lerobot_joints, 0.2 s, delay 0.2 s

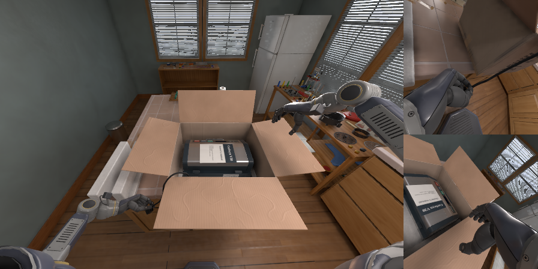R joints 66 92 -74 75 102 -65 -21, 578 -351 1317, 9 5 -99, 87 48 10, 70, tips 15 4 124, 21 89 126, 4 89 125, -13 89 122, -28 92 108. L joints 97 42 -103 70 107 -70 -15, 358 247 986, -32 -85 -43, -93 18 33, 0, tips 18 -58 115, 14 -70 126, 6 -45 62, -11 -43 56, -22 -42 51. Torso joints 805. Base. Head 0 41. Camera 117 0 1674, 75 0 -66, 0 -100 0
{"right_j1.pos": 66.2, "right_j2.pos": 91.9, "right_j3.pos": -74.1, "right_j4.pos": 75.1, "right_j5.pos": 102.5, "right_j6.pos": -65.5, "right_j7.pos": -21.3, "right_grip.pos": 73, "right_thumb_x.pos": 15.1, "right_thumb_y.pos": 4.3, "right_thumb_z.pos": 124.4, "right_index_x.pos": 21.5, "right_index_y.pos": 89.3, "right_index_z.pos": 126.0, "right_middle_x.pos": 3.9, "right_middle_y.pos": 89.2, "right_middle_z.pos": 125.3, "right_ring_x.pos": -13.0, "right_ring_y.pos": 89.5, "right_ring_z.pos": 121.7, "right_little_x.pos": -27.9, "right_little_y.pos": 91.5, "right_little_z.pos": 108.4, "left_j1.pos": 97.4, "left_j2.pos": 41.8, "left_j3.pos": -103.4, "left_j4.pos": 70.4, "left_j5.pos": 107.1, "left_j6.pos": -69.7, "left_j7.pos": -14.8, "left_grip.pos": 0, "left_thumb_x.pos": 17.6, "left_thumb_y.pos": -58.4, "left_thumb_z.pos": 114.7, "left_index_x.pos": 14.2, "left_index_y.pos": -70.5, "left_index_z.pos": 126.1, "left_middle_x.pos": 6.4, "left_middle_y.pos": -45.3, "left_middle_z.pos": 62.2, "left_ring_x.pos": -10.5, "left_ring_y.pos": -42.5, "left_ring_z.pos": 55.8, "left_little_x.pos": -22.1, "left_little_y.pos": -41.7, "left_little_z.pos": 50.9, "t1.pos": 805.2, "forward.pos": 0.0, "left.pos": 0.0, "turn_left.pos": 0.0, "pan.pos": 0.1, "tilt.pos": 41.3}

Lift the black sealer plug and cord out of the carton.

{"right_j1.pos": 66.3, "right_j2.pos": 91.9, "right_j3.pos": -74.0, "right_j4.pos": 75.1, "right_j5.pos": 102.5, "right_j6.pos": -65.5, "right_j7.pos": -21.3, "right_grip.pos": 73, "right_thumb_x.pos": 15.0, "right_thumb_y.pos": 4.5, "right_thumb_z.pos": 124.4, "right_index_x.pos": 21.4, "right_index_y.pos": 89.5, "right_index_z.pos": 126.0, "right_middle_x.pos": 3.9, "right_middle_y.pos": 89.4, "right_middle_z.pos": 125.3, "right_ring_x.pos": -12.9, "right_ring_y.pos": 89.7, "right_ring_z.pos": 121.7, "right_little_x.pos": -27.9, "right_little_y.pos": 91.5, "right_little_z.pos": 108.5, "left_j1.pos": 95.2, "left_j2.pos": 35.4, "left_j3.pos": -104.6, "left_j4.pos": 68.1, "left_j5.pos": 104.2, "left_j6.pos": -63.0, "left_j7.pos": -14.8, "left_grip.pos": 0, "left_thumb_x.pos": 21.8, "left_thumb_y.pos": -82.1, "left_thumb_z.pos": 96.2, "left_index_x.pos": 28.3, "left_index_y.pos": -9.8, "left_index_z.pos": 87.5, "left_middle_x.pos": 6.4, "left_middle_y.pos": -45.2, "left_middle_z.pos": 62.2, "left_ring_x.pos": -10.8, "left_ring_y.pos": -42.8, "left_ring_z.pos": 55.5, "left_little_x.pos": -21.5, "left_little_y.pos": -41.2, "left_little_z.pos": 51.2, "t1.pos": 804.8, "forward.pos": 0.0, "left.pos": 0.0, "turn_left.pos": 0.0, "pan.pos": 0.0, "tilt.pos": 41.3}
